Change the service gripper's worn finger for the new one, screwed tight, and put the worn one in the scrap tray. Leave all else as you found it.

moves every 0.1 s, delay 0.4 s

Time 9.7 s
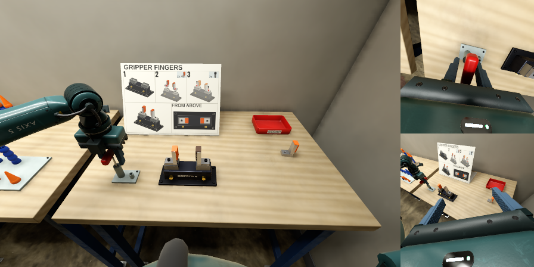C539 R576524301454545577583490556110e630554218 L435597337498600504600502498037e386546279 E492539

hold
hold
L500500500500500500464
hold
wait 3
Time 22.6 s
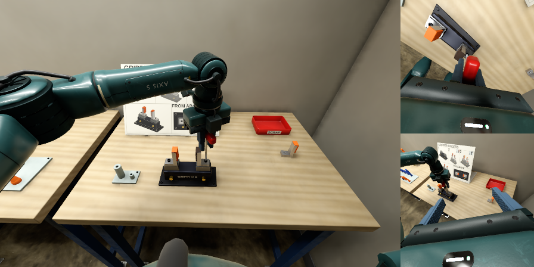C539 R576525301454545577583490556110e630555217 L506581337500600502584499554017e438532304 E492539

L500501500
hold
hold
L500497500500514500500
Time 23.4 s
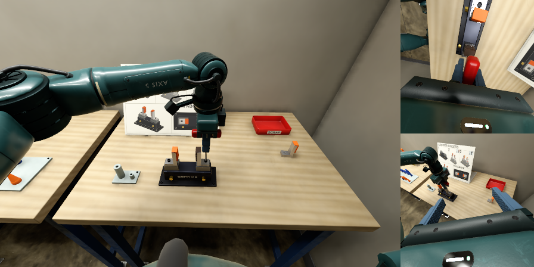C539 R576525301454545577583490556110e630555217 L506581337499600502501498600017e438530304 E492539

L501500501500558500500
L501500501500557500500
L501500500500558500500
L501500500500558500500
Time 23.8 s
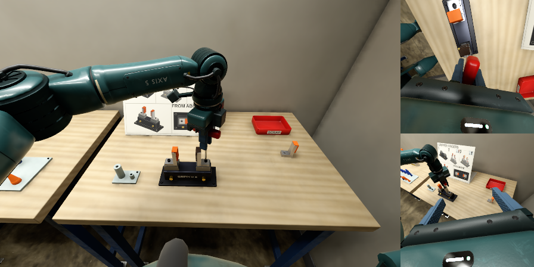C539 R576525301454545577583490556110e630555217 L506579337500600501556499583017e438530304 E492539

L501499500500557500500
L501499500500557500500
L501500499500558500500
L501501499500558500500
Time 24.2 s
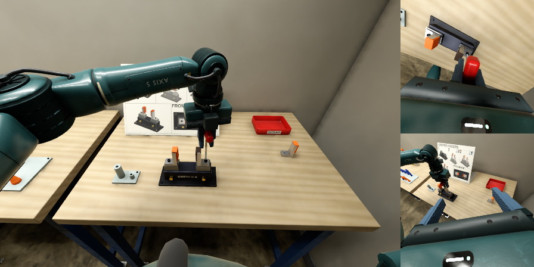C539 R576525301454545577583490556110e630555217 L506579337500600501599500510017e439532304 E492539

L500500499500558500500
L500500499500558500500
L500500499500558501500
L500500499500557501500
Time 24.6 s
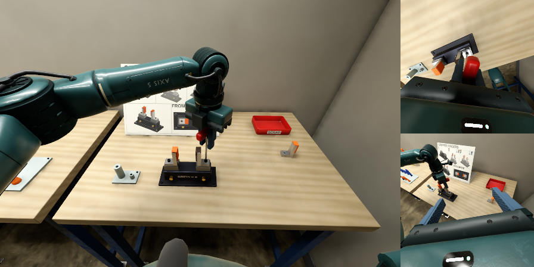C539 R576525301454545577583490556110e630555217 L506579337500600501573501432017e439533305 E492539

L500500499500557500500
L500500499500558500500
L499499500500558500500
L499499500500557501500
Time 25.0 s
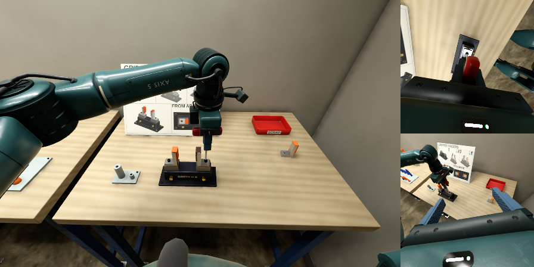C539 R576525301454545577583490556110e630555217 L506579337499600502495501400017e439534305 E492539

L499500500500557501500
L499500500499558500500
L499500500499557500500
L499500500500558500500
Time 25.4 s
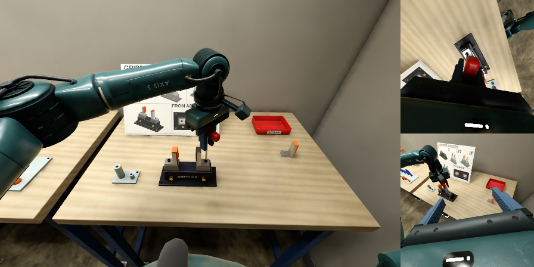C539 R576525301454545577583490556110e630555217 L506579336500600502421501439017e438534305 E492539

L499501500500554501500
L500504500500530501500
L500508500500503500500
L500506500500474500500
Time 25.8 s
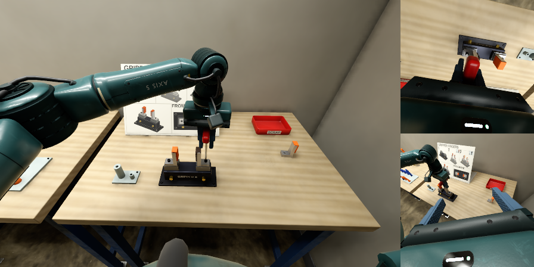C539 R576525301454545577583490556110e630555217 L506579336500600501402500519017e438535305 E492539

L501502500500452500500
L501501500500441500500
L501501500500440500500
L501501500501441499500
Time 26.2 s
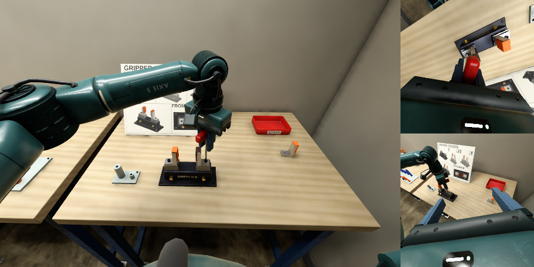C539 R576525301454545577583490556110e630555217 L506581336500600502420499561017e438536305 E492539

L501501500501441500500
L500501500500440500500
L500501501500440499500
L500501501500440499500
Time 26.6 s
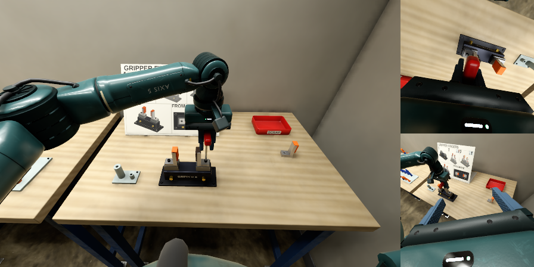C539 R576525301454545577583490556110e630555217 L506581336499600501401500485017e438536305 E492539

L500501501500440500500
L500501501500441500500
L500501501500440500500
L499501501500440500500e500502500
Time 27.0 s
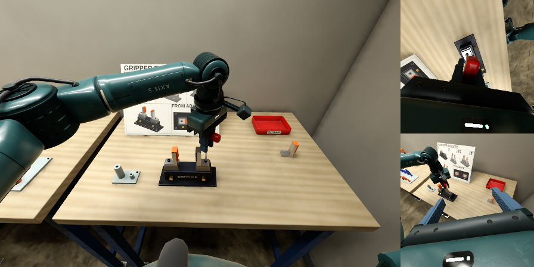C539 R576525301454545577583490556110e630555217 L506581337500600502449501414017e438535305 E492539

L499501500500441500500
L499501500500440500500
L499501500500440500500
L499501500500440500500
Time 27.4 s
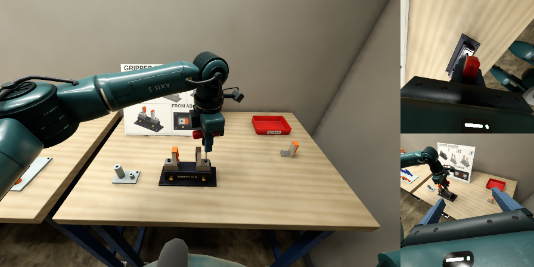C539 R576525301454545577583490556110e630555217 L507581337500600501535501406017e439534305 E492539

L499501500500440500500
L499501500500440500500
L499501499500439500500
L499501499500440500500
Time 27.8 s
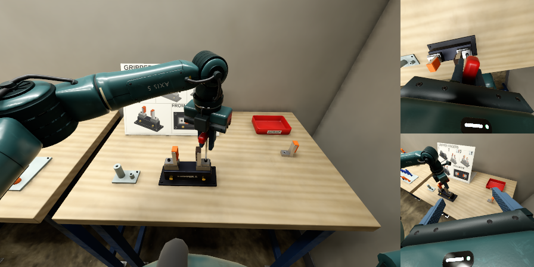C539 R576524301454545577583490555110e630554218 L506581337500600502595500468017e438534305 E492539

L499501499500440500500
L499501499500441500500
L499501499500444499500
L500501500500466499500
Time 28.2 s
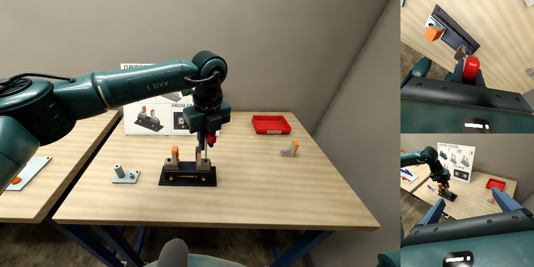C539 R576524301454545577583490556110e630554218 L506581337500600502584499554017e438533305 E492539

L500501500499487500500
hold
L500501500500500500500
hold
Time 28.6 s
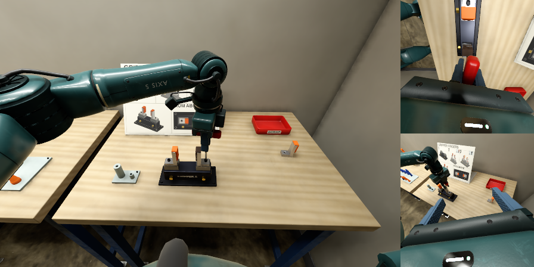C539 R576524301454545577583490556110e630554218 L506581337500600502513498599017e437532304 E492539

L500500500500503500500
L500497500500514500500
L500493500500528500500
L500493501500541500500
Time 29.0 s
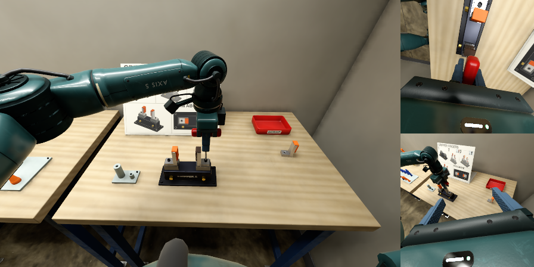C539 R576524301454545577583490556110e630554218 L506581337500600502501498600017e438532304 E492539

L500497501500550500500
L501500501500554501500
L501500500500555501500
L501500500500555500500
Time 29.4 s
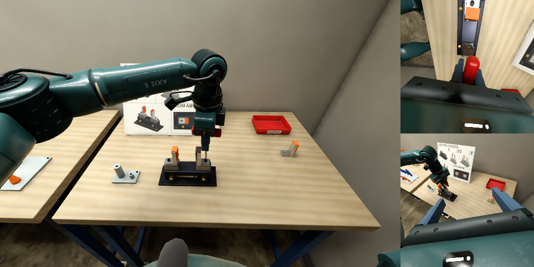C539 R576524301454545577583490556110e630554218 L506579337500600502522498598017e438531304 E492539

L501500500500556500500
L501500500500556500500
L501500500500555500500
L501500500500555500500
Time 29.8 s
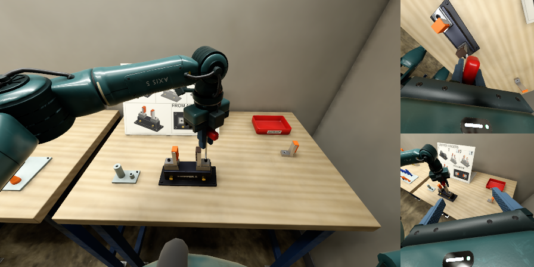C539 R576524301454545577583490556110e630554218 L506579337499600501589500546017e438532304 E492539

L501500500500554500500
L501500499500555501500
L500500499500555501500
L500500499500555500500
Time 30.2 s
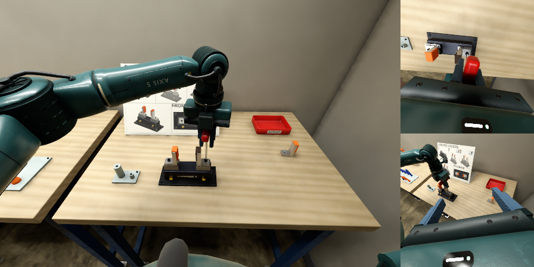C539 R576524301454545577583490556110e630554218 L506579337500600501597501474017e439533305 E492539

L500500499499555500500
L500500499500555500500
L500500499500555500500
L500500500500555500500
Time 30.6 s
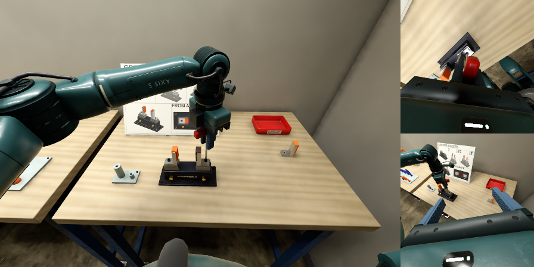C539 R576524301454545577583490556110e630554218 L506579337499600502547502412017e439533305 E492539

L500499500500555501500
L499499499500555501500
L499500499500551500500
L499505500500529500500
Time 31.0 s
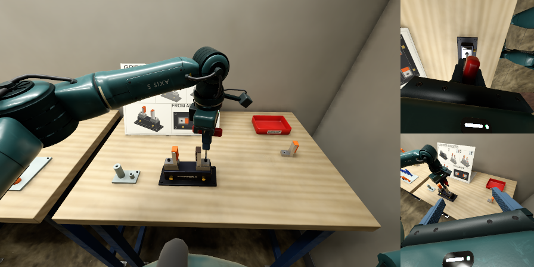C539 R576524301454545577583490556110e630554218 L506579336500600502468502405017e439534305 E492539

L500508500500503500500
L501506500500475500500
L501502500500453500500
L501501501500444500500
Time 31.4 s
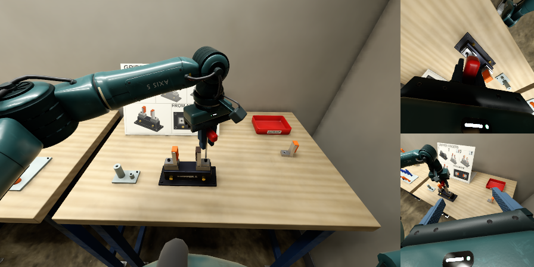C539 R576524301454545577583490556110e630554218 L506579336500600502410501457017e438535305 E492539

L500501501500442500500
L500501501500442499500
L500501501500442499500
L500501501500443500500
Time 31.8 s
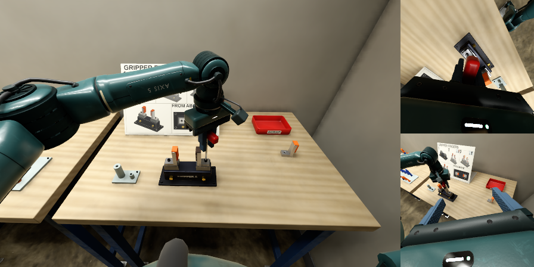C539 R576524301454545577583490556110e630554218 L506581336499600502425501433017e439535305 E492539

L500501501500443500500
L499501500500443500500
L499501500500442500500e499502500
L499501500500442500500
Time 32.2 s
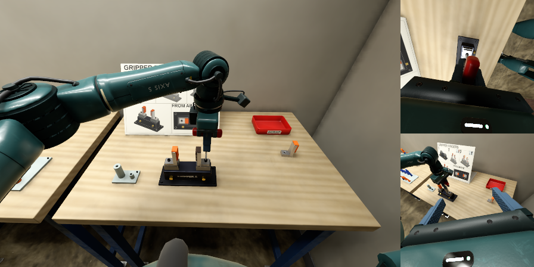C539 R576524301454545577583490556110e630554218 L507581337500600501503501400017e439535305 E492539

L499501500500442500500
L499501500500442500500
L499501500500442500500
L499501500500443500500
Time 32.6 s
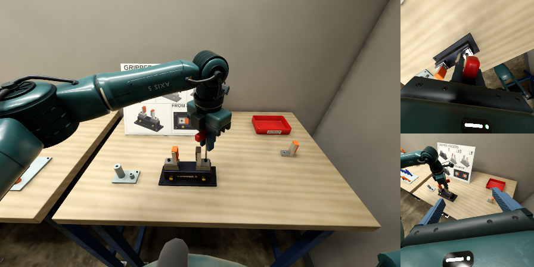C539 R576524301454545577583490556110e630554217 L506581337500600502584501445017e439535305 E492539

L499501499500443500500
L499501499500443500500
L499501499500442499500
L499501499500442499500
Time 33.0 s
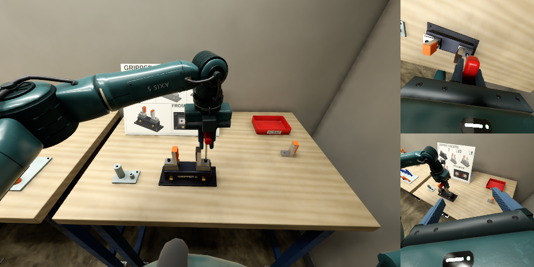C539 R576524301454545577583490556110e630555218 L506581337500600502598500518017e438534305 E492539

L500501499500446500500
L500501500499466500500
hold
L500501500500498500500
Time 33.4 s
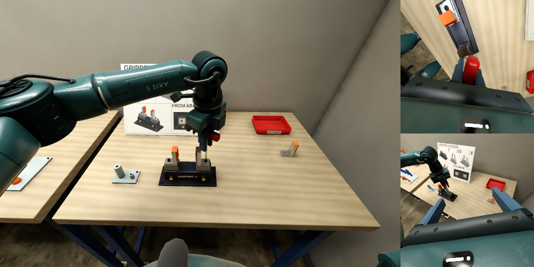C539 R576524301454545577583490556110e630555218 L506581337500600502551498586017e438534305 E492539

hold
hold
L500497500500514500500
L500493500500529500500
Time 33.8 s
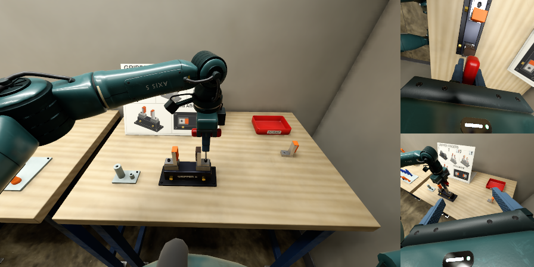C539 R576524301454545577583490556110e630555218 L506581337500600501501499600017e438533305 E492539

L500493501499542500500
L500497501499551500500
L501500501500555500500
L501500501501555500500
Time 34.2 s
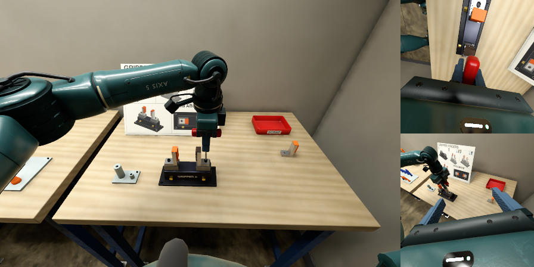C539 R576524301454545577583490556110e630555217 L506580337500600502509498600017e438533304 E492539

L501500500500555500500
L501500500500555500500
L501500500500555500500
L501500500500555500500
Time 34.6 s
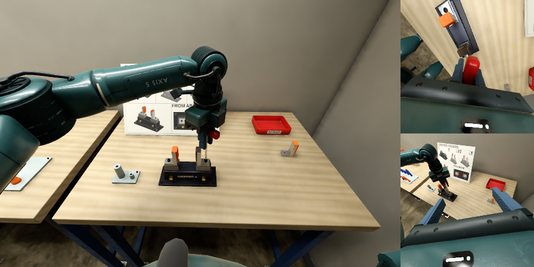C539 R576524301454545577583490556110e630554217 L506579337500600501579499562017e438533304 E492539

L501500500500555501500
L501500499500555501500
L500499499500554500500
L500499499500555500500
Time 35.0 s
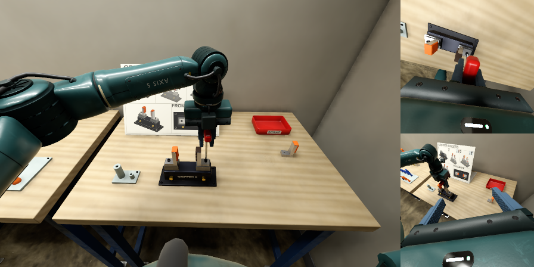C539 R576524301454545577583490556110e630554217 L506579337500600501600500495017e439534305 E492539

L500500500500556500500
L500500499500555500500
L500500499500555500500
L500500499500555500500
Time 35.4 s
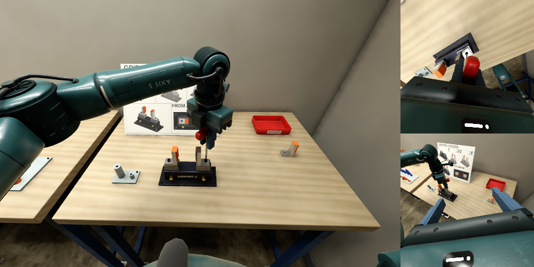C539 R576524301454545577583490556110e630555217 L506579337499600501565501424017e439534305 E492539

L500500499500556501500
L500500499500555501500
L500500499499555501500
L499501500499551500500
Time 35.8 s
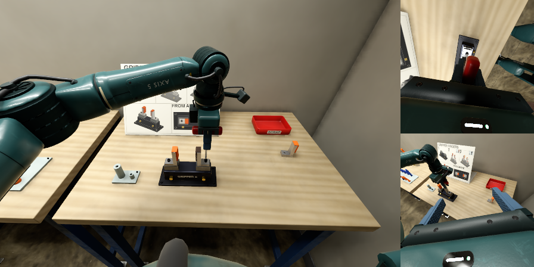C539 R576524301454545577583490556110e630555217 L506579337500600502488502401017e439534305 E492539

L499504500500529500500
L500507500500503500500
L501506500500475500500
L501502500500453500500
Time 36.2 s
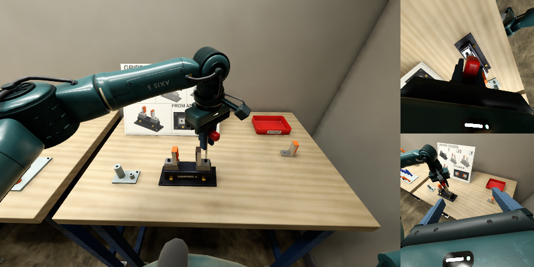C539 R576524301454545577583490556110e630555217 L506579336499600502419500442017e439535305 E492539

L500501500500444500500
L500501501500442499500
L500501501500442499500
L500501501500442500500
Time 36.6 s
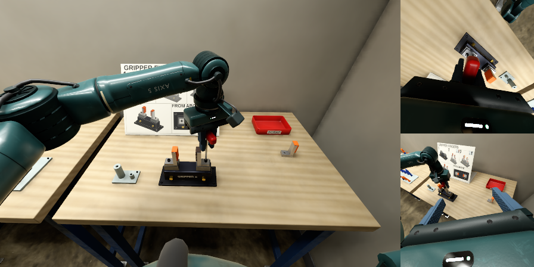C539 R576524301454545577583490556110e630554217 L506581336499600502414500450017e439536305 E492539

L500501501500442500500e500504500
L500501501500442500500
L499501501500442500500
L499501500500442500500
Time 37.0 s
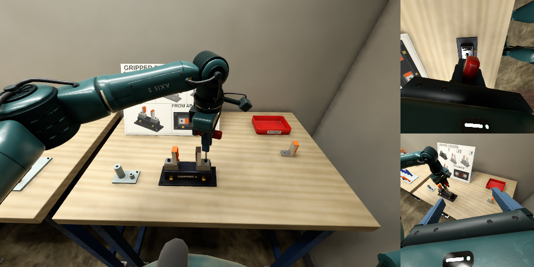C539 R576524301454545577583490556110e630555218 L507581337500600502481502402017e439535305 E492539

L499501500500443500500
L499501500500442500500
L499501500500443500500
L499501500500442500500
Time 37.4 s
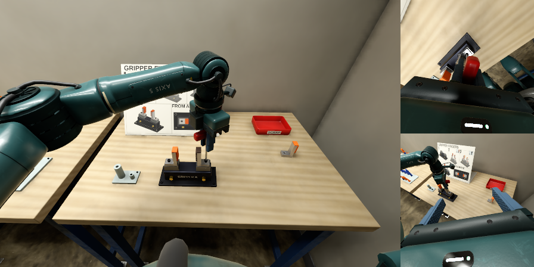C539 R576525301454545577583490556110e630555217 L507581337500600501562501422017e439536305 E492539

L499501500500442500500
L499501499500442500500
L499501499500443499500
L499501499500443499500
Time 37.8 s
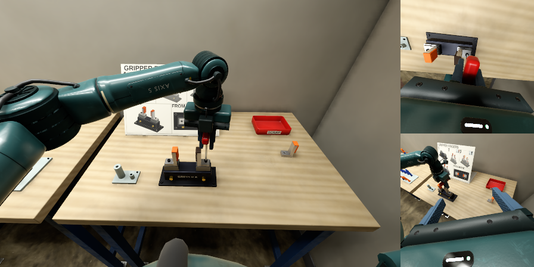C539 R576525301454545577583490556110e630555217 L506581337500600502600500496017e439536305 E492539

L499501499499442500500
L500501499499445500500
L500501499500466500500
L500501500500488500500
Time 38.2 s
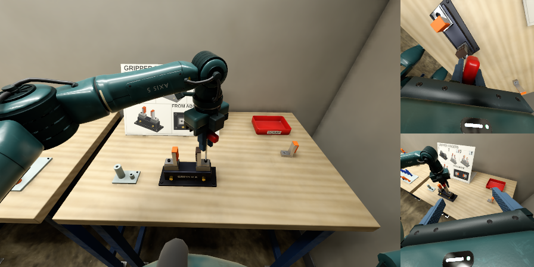C539 R576525301454545577583490556110e630555217 L506581337500600502568499573017e438535305 E492539

L500501500
hold
L500500500500503500500
L500497500500514500500
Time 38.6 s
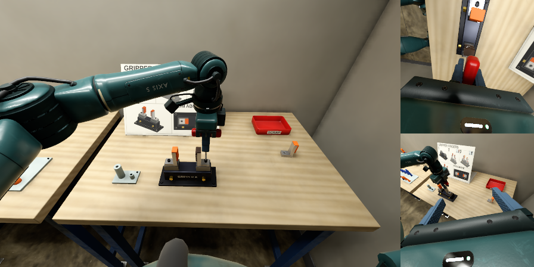C539 R576525301454545577583490556110e630555217 L506581337500600502503498600017e438535305 E492539

L500493500500527500500
L500493501500541500500
L500497501500550500500
L501500501500554500500
